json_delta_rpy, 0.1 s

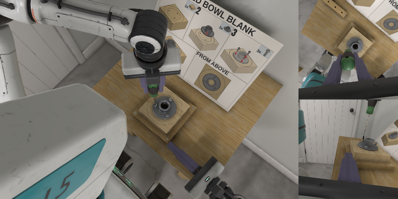R 307 -53 851, 9 98 -17, 100 -9 0, 0. L 378 80 1028, 0 0 -100, 71 -70 0, 31. Base. Camera 196 -101 1641, 23 25 -94, 65 -76 -5

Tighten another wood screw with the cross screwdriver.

{"left": {"position": {"x": 0.0, "y": -0.5, "z": -0.2}, "grip": 0.00}}
